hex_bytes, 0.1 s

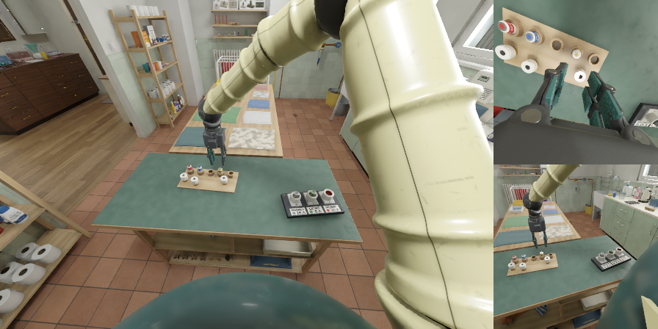R -132 494 574, 0 100 0, 100 -1 -6, 38. Camera 645, 0 68 73, 100 0 0

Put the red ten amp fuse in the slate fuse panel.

8366E9819800800800A85
